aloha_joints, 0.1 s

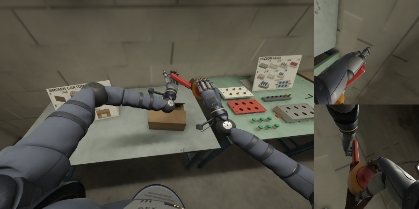R joints 33 50 -53 113 -63 -31 81, 618 -159 1139, 96 4 -27, 20 56 81, 96, tips 15 -14 122, 22 108 123, 4 103 126, -13 99 123, -28 97 106. L joints 81 15 -108 87 -30 -75 -92, 685 -11 1215, 61 -36 70, -79 -28 54, 0, tips 64 -96 79, 23 -80 105, 4 -84 111, -14 -78 106, -31 -69 91. Torso joints 801. Base. Head 9 47. Camera 129 12 1512, 67 11 -73, 16 -99 0
[1.408, 0.260, -1.890, 1.517, -0.516, -1.309, -1.604, 0.00, 0.064, -0.096, 0.079, 0.023, -0.080, 0.105, 0.004, -0.084, 0.111, -0.014, -0.078, 0.106, -0.031, -0.069, 0.091, 0.568, 0.867, -0.928, 1.964, -1.107, -0.538, 1.405, 1.00, 0.015, -0.014, 0.122, 0.022, 0.108, 0.123, 0.004, 0.103, 0.126, -0.013, 0.099, 0.123, -0.028, 0.097, 0.106, 0.801, 0.000, 0.000, 0.000, 0.158, 0.820]

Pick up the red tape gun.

[1.428, 0.246, -1.872, 1.521, -0.491, -1.310, -1.633, 0.00, 0.065, -0.096, 0.079, 0.023, -0.081, 0.105, 0.004, -0.084, 0.111, -0.014, -0.078, 0.106, -0.031, -0.069, 0.091, 0.565, 0.869, -0.927, 1.971, -1.109, -0.542, 1.405, 0.93, 0.013, 0.040, 0.124, 0.018, 0.093, 0.127, 0.005, 0.081, 0.125, -0.010, 0.093, 0.123, -0.028, 0.097, 0.107, 0.801, 0.000, 0.000, 0.000, 0.158, 0.820]
